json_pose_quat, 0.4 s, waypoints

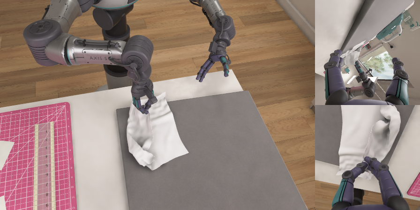R 368 -351 940, 15 -8 -98, -44 -90 1, 0, tips 0 -4 97, 8 0 98, -8 0 98. L 466 -133 921, 23 -93 -29, 74 -3 67, 83, tips 0 50 95, 8 -49 96, -8 -49 96. Camera 583 -679 1510, -28 51 -82, 85 52 3
{"right": {"position": [0.368, -0.351, 0.940], "rotation": [0.024, 0.971, -0.224, 0.084], "gripper": 0.000, "thumb": [0.000, -0.004, 0.097], "index": [0.008, 0.000, 0.098], "middle": [-0.008, 0.000, 0.098]}, "left": {"position": [0.466, -0.133, 0.921], "rotation": [0.573, 0.699, 0.397, -0.159], "gripper": 0.083, "thumb": [0.000, 0.050, 0.095], "index": [0.008, -0.049, 0.096], "middle": [-0.008, -0.049, 0.096]}}

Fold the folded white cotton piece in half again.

{"right": {"position": [0.339, -0.340, 0.947], "rotation": [0.016, 0.983, -0.168, 0.070], "thumb": [0.000, 0.006, 0.092], "index": [0.008, -0.008, 0.094], "middle": [-0.008, -0.008, 0.094]}, "left": {"index": [0.008, -0.049, 0.097], "middle": [-0.008, -0.049, 0.097]}}
